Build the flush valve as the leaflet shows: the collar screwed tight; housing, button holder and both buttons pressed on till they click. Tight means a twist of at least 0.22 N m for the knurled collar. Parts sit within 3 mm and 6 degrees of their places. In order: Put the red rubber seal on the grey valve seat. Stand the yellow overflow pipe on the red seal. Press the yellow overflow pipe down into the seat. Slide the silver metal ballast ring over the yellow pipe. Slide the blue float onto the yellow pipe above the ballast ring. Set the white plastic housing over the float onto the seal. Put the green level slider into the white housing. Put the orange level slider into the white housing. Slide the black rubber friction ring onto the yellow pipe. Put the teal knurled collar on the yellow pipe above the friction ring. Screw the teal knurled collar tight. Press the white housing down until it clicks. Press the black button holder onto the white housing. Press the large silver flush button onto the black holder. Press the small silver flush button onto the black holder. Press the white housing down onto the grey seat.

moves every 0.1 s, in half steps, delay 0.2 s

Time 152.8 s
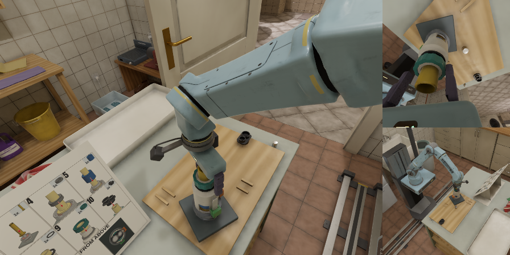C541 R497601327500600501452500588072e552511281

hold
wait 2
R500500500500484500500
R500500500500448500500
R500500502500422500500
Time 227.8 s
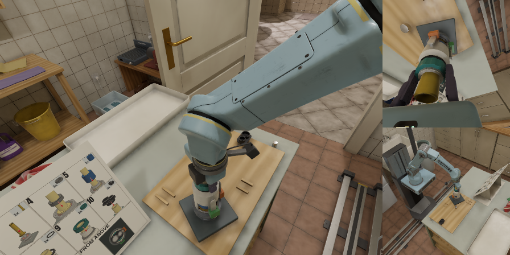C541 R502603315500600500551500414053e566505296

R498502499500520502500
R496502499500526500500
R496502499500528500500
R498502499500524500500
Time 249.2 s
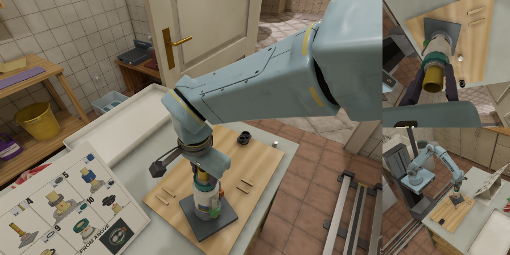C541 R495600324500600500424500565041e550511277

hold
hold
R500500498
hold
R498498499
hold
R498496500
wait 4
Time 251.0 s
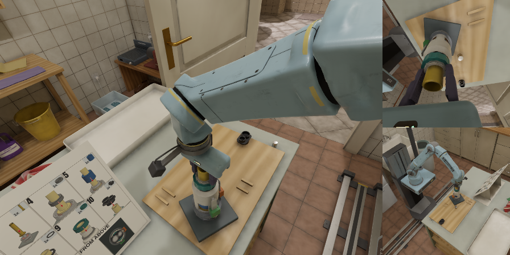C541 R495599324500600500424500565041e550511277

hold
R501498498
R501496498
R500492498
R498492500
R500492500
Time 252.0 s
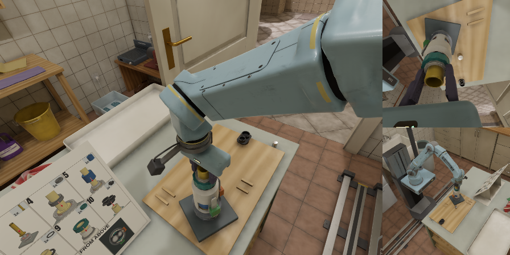C541 R495597324500600500424500565041e551510276

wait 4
R502502500
R502504501
R502504500
R500504500
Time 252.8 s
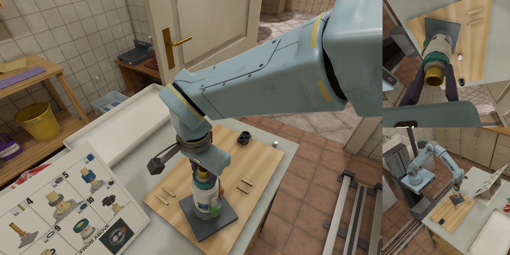C541 R495597324500600500424500565041e551510276

hold
R500502500
R500504498
R500504498
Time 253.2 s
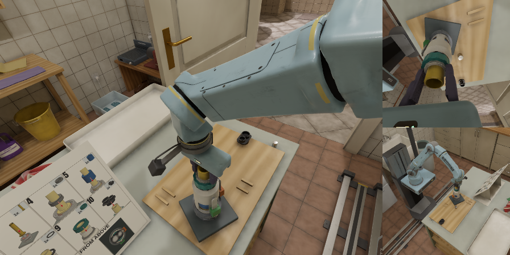C541 R495598324500600500424500565041e551510276

R500504500
hold
hold
hold
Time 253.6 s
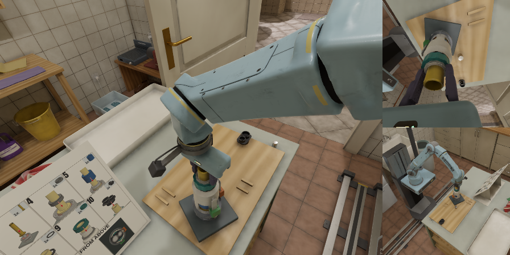C541 R495599324500600501424500565041e550511276

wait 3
R500500500
hold
R500502500
R500504500
R500504500
R500504500
hold
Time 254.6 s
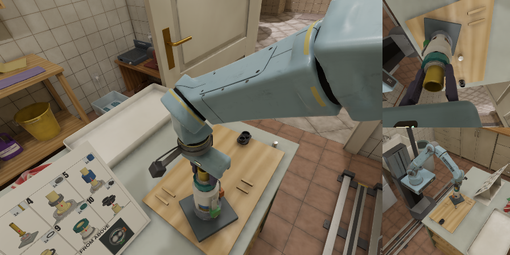C541 R495600324500600500424500565041e550511277

R500506500
hold
hold
R500506500
R500500500
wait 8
R502500501
hold
hold
hold
hold
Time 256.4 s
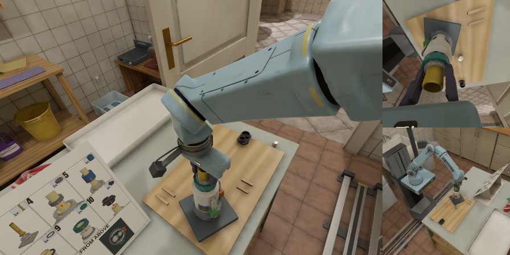C541 R495600324500600500424500565041e550511277

hold
hold
hold
hold
R500498500
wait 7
R500500500500500500507
hold
R500502500
hold
hold
R500502500500500500517
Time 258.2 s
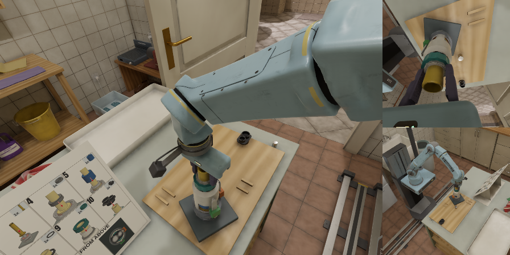C541 R495600324500600500424500565041e550511277

R499502502
R497502503
R493498506
R493486506
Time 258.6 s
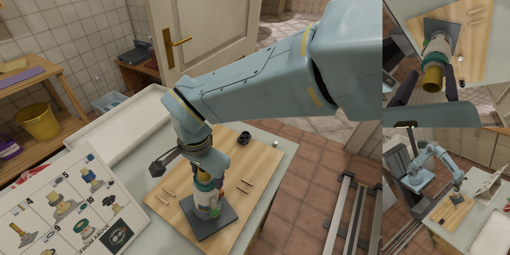C541 R495600324500600500424500565058e550511277

R497470505
R499454502
R499444504
R505448513
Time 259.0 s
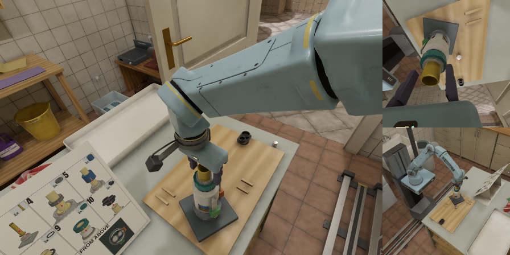C541 R494595325500600500424500565058e550511277

R515458527500498500500
R528480545
R537500557
R537512563500498500500
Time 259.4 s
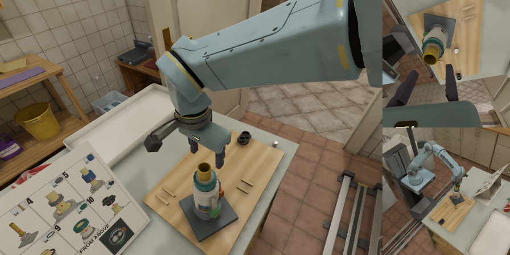C541 R496585329500600500423500564058e554508278

R533514566
R536514567500498500500
R538516567
R537522565500498500500
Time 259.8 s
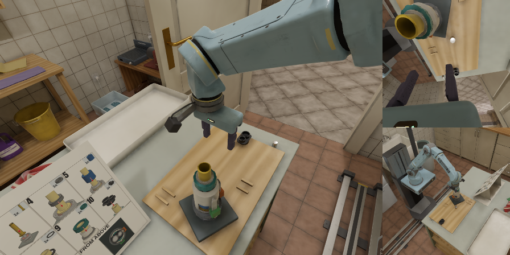C541 R504587343500600500423500563058e556509285

R534528561
R533536556500498500500
R533540556
R530542554
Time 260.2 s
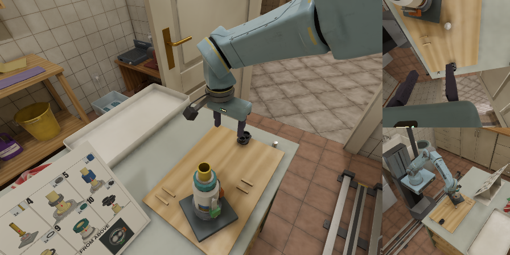C541 R511592356500600500422500562058e556511294

R530544552500498500500
R529544550
R529546550
R529546550
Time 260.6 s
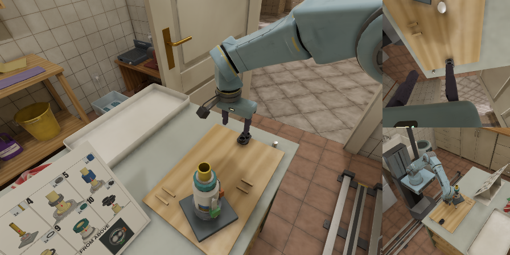C541 R518602369500600500421500561058e556516304

R532544554500498500500
R533544556
R530544554
R528542553
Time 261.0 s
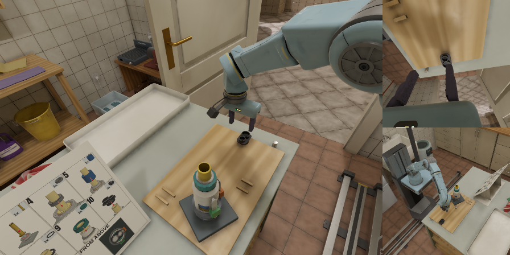C541 R525612381500600500420500560058e556523314

R527544551500498500500
R520550538
R511552526
R505550511
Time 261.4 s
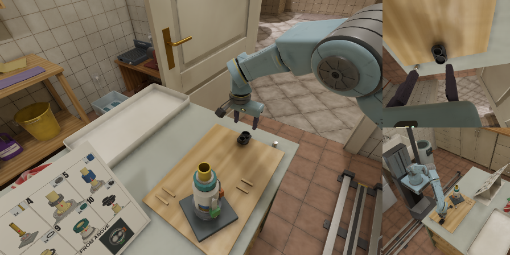C541 R531622392500600499420501560058e557532324

R503546503
R502536500
R501526498
R501514498
